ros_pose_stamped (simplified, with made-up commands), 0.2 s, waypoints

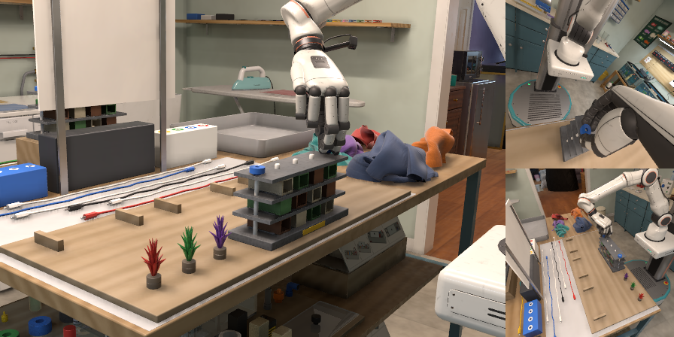R 522 -67 1013, 0 -1 -100, -76 65 0, 17, tips 21 46 177, 34 85 179, 9 82 177, -14 61 80, -31 59 72. Base. Camera -74 975 1233, 59 -78 -23, -79 -61 3
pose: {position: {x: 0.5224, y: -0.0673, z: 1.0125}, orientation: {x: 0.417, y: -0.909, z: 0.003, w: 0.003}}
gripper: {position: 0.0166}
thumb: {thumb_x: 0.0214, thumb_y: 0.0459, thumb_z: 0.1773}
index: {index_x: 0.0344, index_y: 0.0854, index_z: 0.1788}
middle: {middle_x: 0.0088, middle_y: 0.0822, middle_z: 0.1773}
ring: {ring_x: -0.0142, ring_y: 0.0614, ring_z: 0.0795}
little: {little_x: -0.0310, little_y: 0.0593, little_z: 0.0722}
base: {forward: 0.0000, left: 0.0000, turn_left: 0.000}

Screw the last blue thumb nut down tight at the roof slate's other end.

pose: {position: {x: 0.5225, y: -0.0680, z: 1.0127}, orientation: {x: 0.353, y: -0.936, z: 0.002, w: -0.002}}
gripper: {position: 0.0189}
thumb: {thumb_x: 0.0220, thumb_y: 0.0456, thumb_z: 0.1772}
index: {index_x: 0.0344, index_y: 0.0874, index_z: 0.1788}
middle: {middle_x: 0.0088, middle_y: 0.0842, middle_z: 0.1773}
ring: {ring_x: -0.0144, ring_y: 0.0618, ring_z: 0.0792}
little: {little_x: -0.0304, little_y: 0.0592, little_z: 0.0722}
base: {forward: -0.0004, left: 0.0008, turn_left: 0.000}
